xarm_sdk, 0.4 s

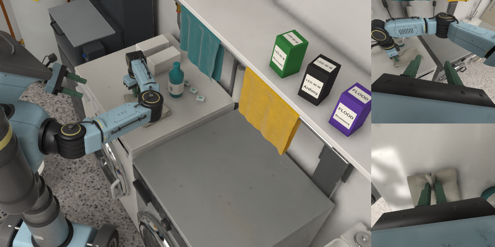R 538 -293 28, 0 1 -100, 76 -65 -1, 13. L 270 -170 298, 17 -88 -45, -99 -15 -7, 58. Camera -727 -746 1422, 63 11 -77, 21 -98 3
right.set_servo_cartesian([538.1, -293.3, 28.5, -179.7, -0.6, 49.8])
right.set_gripper_position(98)
left.set_servo_cartesian([270.0, -170.0, 297.5, -171.2, -63.1, -89.1])
left.set_gripper_position(450)

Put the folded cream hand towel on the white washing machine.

right.set_servo_cartesian([538.1, -293.3, 27.5, -179.7, -0.6, 49.9])
right.set_gripper_position(435)
left.set_servo_cartesian([270.1, -170.1, 297.5, -171.2, -63.1, -89.1])
